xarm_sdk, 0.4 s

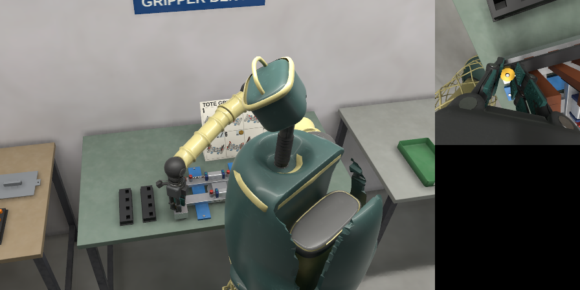R 519 33 90, 1 0 -100, 41 -91 1, 24. Base. Camera -454 759 1568, 52 -51 -68, -69 -72 2
arm.set_servo_cartesian([519.5, 33.4, 89.6, 179.6, -0.4, 24.2])
arm.set_gripper_position(182)
base.move(0.0, 0.0, 0.0)

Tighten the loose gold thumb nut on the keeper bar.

arm.set_servo_cartesian([518.3, 33.7, 90.4, 179.6, -0.4, 22.9])
arm.set_gripper_position(290)
